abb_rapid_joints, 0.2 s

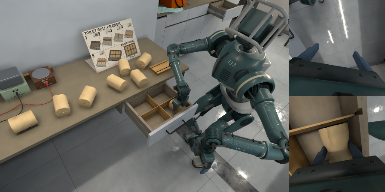R joints 77 7 -110 99 -100 82 156, 318 -5 718, -8 -20 -98, -86 -47 17, 67. L joints 13 81 -9 107 83 -96 19, 370 459 874, 0 0 -100, 0 100 0, 110. Torso joints 321. Base. Camera 742 817 1727, -14 -68 -72, -99 13 7
T_ROB_R: MoveAbsJ [77.4,6.5,-110.0,98.7,-100.2,82.4,156.2], vmax, fine, tool0;
T_ROB_R: g_MoveTo 66.6;
T_ROB_L: MoveAbsJ [12.9,81.5,-9.2,107.2,83.2,-96.1,18.5], vmax, fine, tool0;
T_ROB_L: g_MoveTo 110.0;
Set_torso [321.3];
Set_base [0.0,0.0,0.0];

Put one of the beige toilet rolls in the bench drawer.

T_ROB_R: MoveAbsJ [79.8,6.2,-108.2,99.7,-97.6,84.2,156.4], vmax, fine, tool0;
Set_base [-0.1,0.2,0.0];
